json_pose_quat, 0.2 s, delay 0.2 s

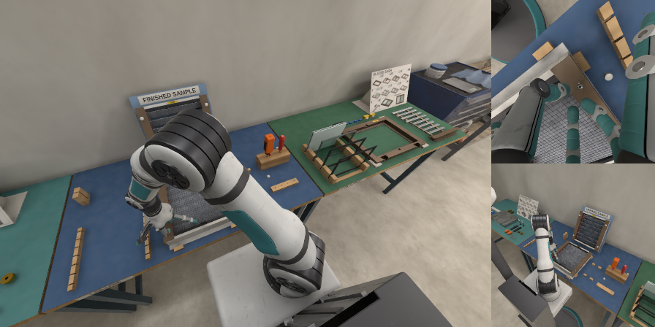R 413 343 90, 0 0 -100, 100 0 0, 24, tips 0 -20 147, 111 -36 131, 12 16 146, -12 16 146, -112 -36 130. Base. Camera 13 159 845, 59 -26 -76, -40 -92 0
{"arm": {"position": [0.413, 0.343, 0.090], "rotation": [0.001, -0.709, -0.706, 0.000], "gripper": 0.024, "thumb": [0.000, -0.020, 0.147], "index": [0.111, -0.036, 0.131], "middle": [0.012, 0.016, 0.146], "ring": [-0.012, 0.016, 0.146], "little": [-0.112, -0.036, 0.130]}, "base": [0.000, 0.000, 0.000]}

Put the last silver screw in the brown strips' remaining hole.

{"arm": {"position": [0.414, 0.262, 0.107], "rotation": [0.001, -0.709, -0.705, 0.000], "index": [0.114, -0.037, 0.128], "little": [-0.113, -0.036, 0.129]}}
